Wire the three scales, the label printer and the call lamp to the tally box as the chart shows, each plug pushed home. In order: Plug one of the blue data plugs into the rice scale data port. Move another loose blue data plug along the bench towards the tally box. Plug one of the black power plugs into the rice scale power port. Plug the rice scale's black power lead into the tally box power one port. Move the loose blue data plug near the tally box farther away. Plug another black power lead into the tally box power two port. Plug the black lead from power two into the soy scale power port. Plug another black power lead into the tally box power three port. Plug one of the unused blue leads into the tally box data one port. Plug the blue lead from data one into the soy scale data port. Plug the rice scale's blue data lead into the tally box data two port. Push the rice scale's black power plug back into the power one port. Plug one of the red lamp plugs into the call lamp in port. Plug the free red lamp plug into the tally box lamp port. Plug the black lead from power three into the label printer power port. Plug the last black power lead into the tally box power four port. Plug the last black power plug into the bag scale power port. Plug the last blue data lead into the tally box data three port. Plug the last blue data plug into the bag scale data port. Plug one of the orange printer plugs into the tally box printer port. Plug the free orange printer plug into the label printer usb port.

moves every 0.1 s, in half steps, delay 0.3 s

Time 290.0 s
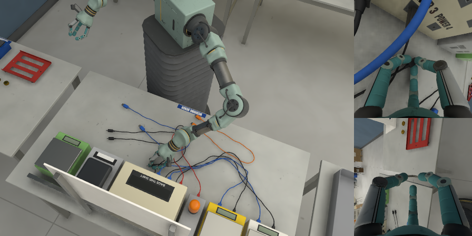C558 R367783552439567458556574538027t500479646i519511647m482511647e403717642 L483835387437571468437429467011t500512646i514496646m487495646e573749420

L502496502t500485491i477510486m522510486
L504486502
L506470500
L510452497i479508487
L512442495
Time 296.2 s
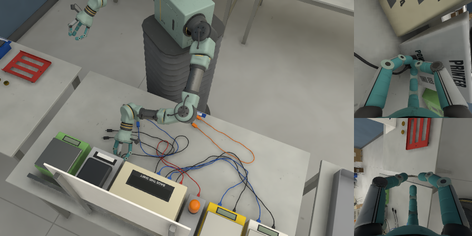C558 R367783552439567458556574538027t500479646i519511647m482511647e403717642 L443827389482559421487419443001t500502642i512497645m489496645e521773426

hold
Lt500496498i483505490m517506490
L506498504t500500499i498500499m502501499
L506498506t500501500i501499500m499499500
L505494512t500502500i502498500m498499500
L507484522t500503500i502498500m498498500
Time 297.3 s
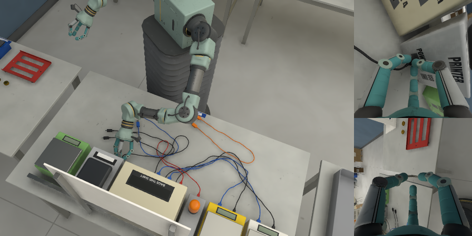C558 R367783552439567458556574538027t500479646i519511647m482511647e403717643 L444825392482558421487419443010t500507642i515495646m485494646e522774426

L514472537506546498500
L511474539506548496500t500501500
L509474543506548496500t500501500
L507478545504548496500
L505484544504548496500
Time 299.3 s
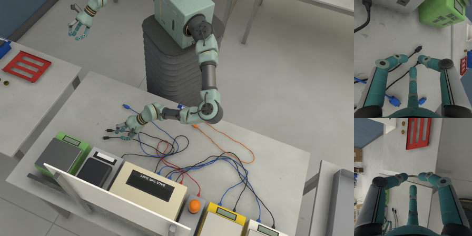C558 R367783552439567458556574538027t500479646i519511647m482511647e403717643 L441823423430570489430429490026t500521646i518490646m482490647e546752415

hold
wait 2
L484504503500498500500
L464512502500496500500
L440522502500492500500
L428528499500490498500
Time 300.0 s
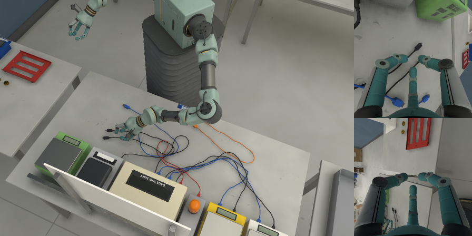C558 R367783552439567458556574538027t500479646i519511647m482511647e403717643 L440824423429571494430429495026t500521646i518490646m482490647e544751415

L424534501
L430536499500492500500
L444538500
L462534499
L480524499
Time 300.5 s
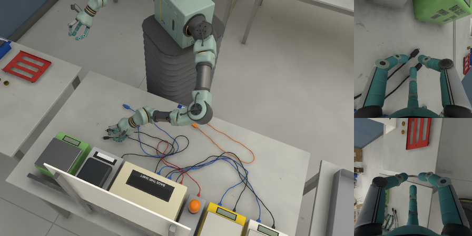C558 R367783552439567458556574538027t500479646i519511647m482511647e403717643 L430829423430571491429430492026t500521646i518490646m482490647e534756416

hold
Lm499498500
Li501498501
Li501497501m498497501
Lt500496500i497499501m503499501
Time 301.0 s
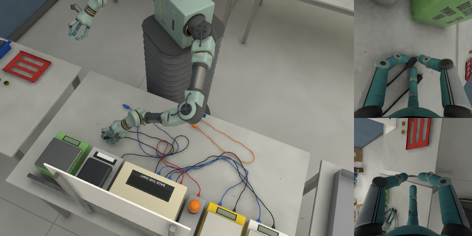C558 R367783552439567458556574538027t500479646i519511647m482511647e403717643 L422835423430571490430429490024t500521646i518491646m483492646e525761419

Li497500501m503500501
Lt500496500i496500501m503500501
Lt500496500i496501500m504501500
Lt500496500i496501500m504501500
Lt500496500i496501500m504501500
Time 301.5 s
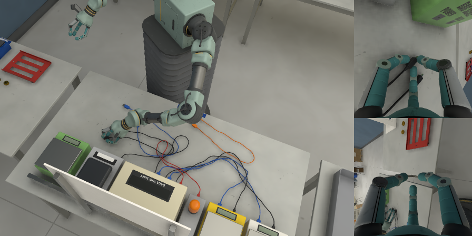C558 R367783552439567458556574537027t500479646i519511647m482511647e403717643 L421835423430571490430429490018t500518646i515493646m485493646e525761419

Lt500496500i500498500m500498500
Lt500496500
Lt500496500
Lt500495500
Lt500497498i495501498m505501498
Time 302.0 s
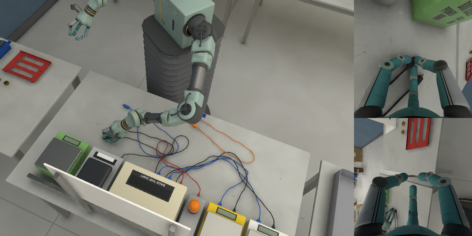C558 R367783552439567458556574538027t500479646i519511647m482511647e403717643 L421835423430571490430429490011t500512646i513495646m487495646e525761419

Lt500492495i486506493m513506493
L504498500t500495496i489505495m510505495
L504488500t500495497m510505495
L504476500t500494497i489504495m511504495
L506460500i488505494m512505494
L508448503t500494497i487505493m514505493
L512446503t500494497i485506492m515506492
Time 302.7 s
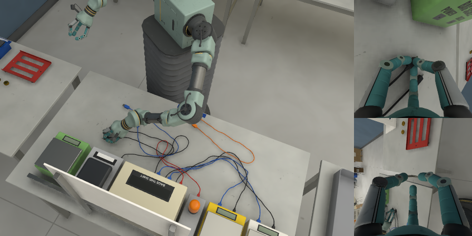C558 R367783552439567458556574538027t500479646i519511647m482511647e403717643 L422835423430571490430429490007t500508645i512495646m488495645e525761419

L514450501t500493496i484506491m516506491
L512464503i483507490m517506491
Lt500492496i482507490m518507490
Lt500492496i481508489m519507489
Lt500491495i480508488m520508488
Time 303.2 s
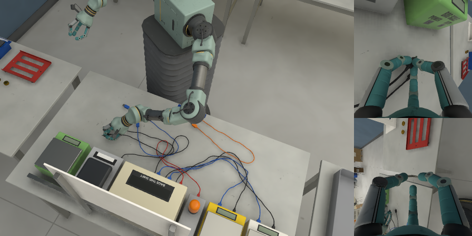C558 R367783552439567458556574538027t500479646i519511647m482511647e403717643 L423826423430571490430429490005t500506644i512495645m488495645e527756417

Li479509487m521508487
Lt500491494i479509486
Lm522508486
hold
L502498498t500492495i478508486
hold
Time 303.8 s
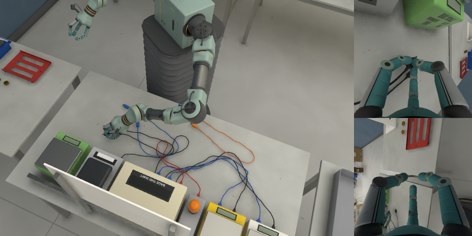C558 R367783552439567458556574538027t500479646i519511647m482511647e403717643 L423824423430571490430429490004t500505644i511495645m488495645e528754416

Lt500492496
hold
hold
L516488497500492500500
L531478490500484502500m523507486
L553474480500472502500
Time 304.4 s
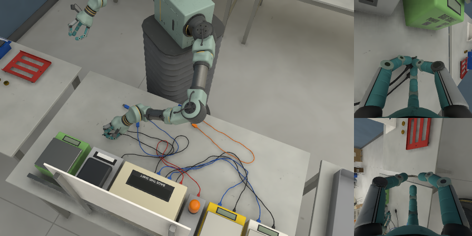C558 R367783552439567458556574538027t500479646i519511647m482511647e403717643 L423825423430571490430429490004t500505644i511495645m488495645e528754416

L570472469498462504500
L583478461498456506500t500493496i477507486
L591486456498452506500
L591492454498450506500
L589494454496450506500i477507485m524507485
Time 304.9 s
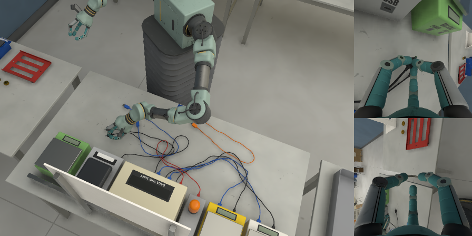C558 R367783552439567458556574538027t500479646i519511647m482511647e403717643 L430821420431570481432429482004t500505644i511495645m488495645e535755416

L589498454496450506500
L589500454496450506500m524506485
L590504450496450506500
L590506450496450504500t500494497m524506486
L588506446494450504500i477506485
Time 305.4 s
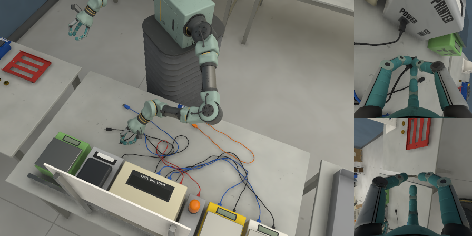C558 R367783552439567458556574538027t500479646i519511647m482511647e403717643 L447820410439567458444426462004t500505644i511495645m488495645e548757417

L584508443494450504500
L576510435494450504500e510502503
L569516428494452502500t500495497e502506502
L549518423496462502500
L529520422498472500500
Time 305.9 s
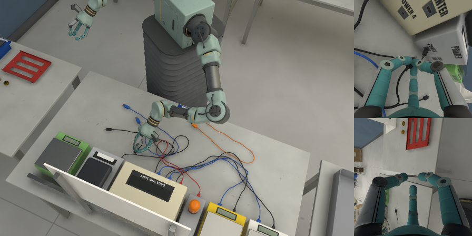C558 R367783552439567458556574538027t500479646i519511647m482511647e403717643 L465821399455564438462423449004t500505644i511495645m488495645e555758418

L511516431
L500510444
L496504466t500496498
Li476506485m524505485
hold
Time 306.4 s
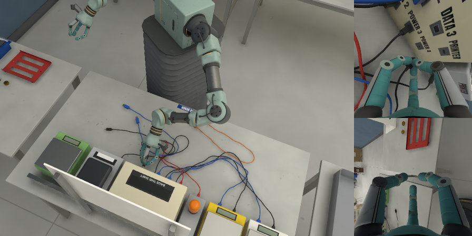C558 R367783552439567458556574538027t500479646i519511647m482511647e403717642 L474825384471562427476422443004t500505644i511495645m488495645e555759418

hold
L502496500
hold
L502498498496500502500t500493496i471509479m530509479
L500502494492500505500t500492495i470510478m531510477
L499504492490502505500
L497502492t500492496m530509478
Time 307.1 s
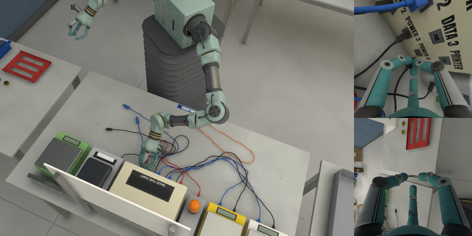C558 R367783552439567458556574538027t500479646i519511647m482511647e403717643 L474826379472562427477422442004t500505644i511495645m488495645e554759418

L495498492t500493496i470509479m530508479
L495498492
L497498492
L497498492
L499498490t500494497
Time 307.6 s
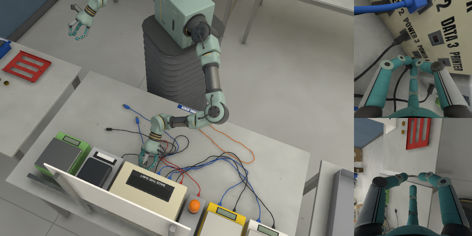C558 R367783552439567458556574538027t500479646i519511647m482511647e403717643 L473826377470558424478418446003t500505644i511495645m489495645e554761419

L497498492
L497496490
L495496490i470508479
L495496488
L495496486t500495498
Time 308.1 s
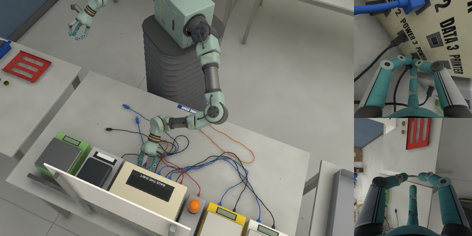C558 R367783552439567458556574538027t500479646i519511647m482511647e403717643 L472827375470558424478418446003t500504644i511495645m489495645e553761418

L495496484
L493496480t500496498
L493498480
L495498484m531508478
L499498490498500502500i470509478
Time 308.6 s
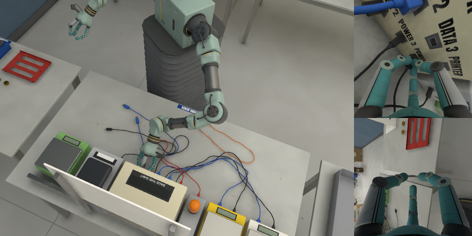C558 R367783553439567458556574537027t500479646i519511647m482511647e403717642 L471827374470558424478419446003t500504644i511494645m489495645e552761418

L502498496t500497498
L504498502t500498499
L504498504
L504498504
hold
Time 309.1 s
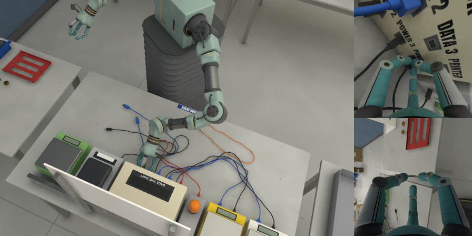C558 R367783553439567458556574537027t500479646i519511647m482511647e403717642 L471827373470558424478419446003t500503643i511494645m489494645e552761418

hold
hold
Li469508478
hold
Lt500498499
hold
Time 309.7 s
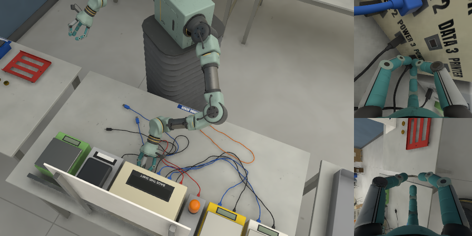C558 R367783552439567458556574538027t500479646i519511647m482511647e403717643 L471827374470557424479418447003t500505644i511495645m489495645e553761418

L504498504
Lm532507477
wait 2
Lt500499500i484506491m516506491
L504498506t500501500i499500500m500501500
L505496508t500502500i501499500m499499500
L505492512t500502500i502498500m498498500
L506484524t500503499i502497499m498497499
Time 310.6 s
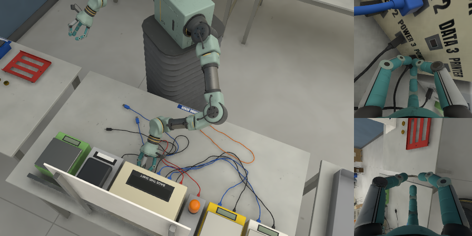C558 R367783552439567458556574538027t500479646i519511647m482511647e403717643 L471827374469557424479418447004t500505644i512495645m488495645e553761419

L504472536t500510501i506495500m495495500
L498462556502508500500t500511502i506495501m494495501
L491460570502518498500t500510502m496497501
L483464579504532498500t500506501i501499501m499499501
L475472580504540496500t500503501
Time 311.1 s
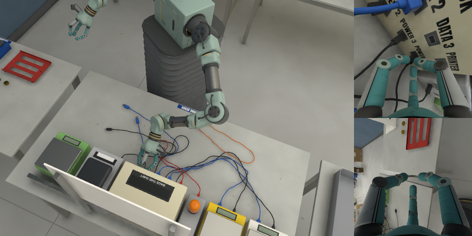C558 R367783552439567458556574538027t500479646i519511647m482511647e403717643 L472825378469558424479418447017t500513644i516492645m484492645e554760419

L464480582504546496500
L458486581504548496500i499500500
L453490581504548496500m500499500
L449492581506548496500
L447492579506548496500e482488493
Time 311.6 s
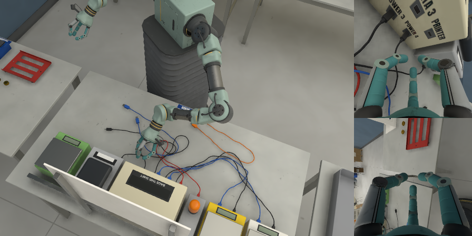C558 R367783552439567458556574538027t500479646i519511647m482511647e403717643 L467819393454560434465420451026t500521647i519490646m481490646e558757418

L447494579504550494500
L449492579504550494500
L451492581504550494500
L451494581504548494500
L451496581502548494500t500501500
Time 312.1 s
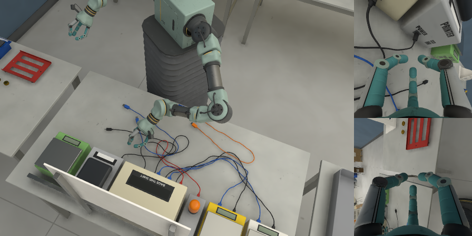C558 R367783552439567458556574538027t500479646i519511647m482511647e403717642 L456818409438564454448423463026t500521647i518490646m481489646e557755417

L449502581502548494500
L445510578502548494500
L445522571502548494500
L446528561500544494500
L457532545500538494500
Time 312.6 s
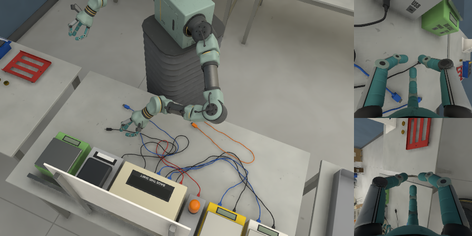C558 R367783552439567458556574538027t500479646i519511647m482511647e403717642 L446818426430568478435426481027t500522647i518490646m481489646e551754416

L468528530500530496500
L483520515
hold
L500502502500504500500
hold
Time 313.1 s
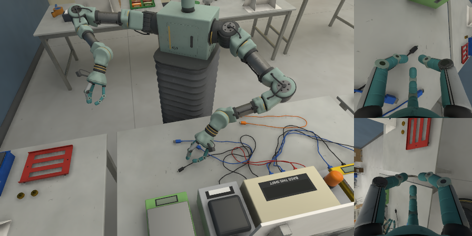C549 R386677438472567432526574562027t500479646i519511647m482511647e366612533 L507719380442571459442429460027t500522647i518490646m481489646e605648418

hold
hold
L489504494
L479510484
L466520475502498501500
L460530470
